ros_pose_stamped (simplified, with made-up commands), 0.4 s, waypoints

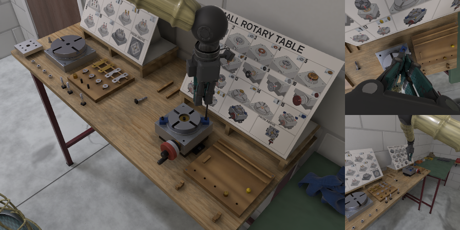R 743 -579 1041, 0 -1 -100, -63 -78 1, 4. Base. Camera 181 -945 1650, 53 45 -71, 65 -76 0
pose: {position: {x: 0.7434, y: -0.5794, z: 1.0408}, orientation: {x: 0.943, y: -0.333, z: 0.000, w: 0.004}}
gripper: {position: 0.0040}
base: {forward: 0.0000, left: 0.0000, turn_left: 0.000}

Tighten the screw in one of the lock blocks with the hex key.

pose: {position: {x: 0.7466, y: -0.5764, z: 1.0403}, orientation: {x: 0.883, y: -0.470, z: -0.001, w: -0.001}}
gripper: {position: 0.0000}
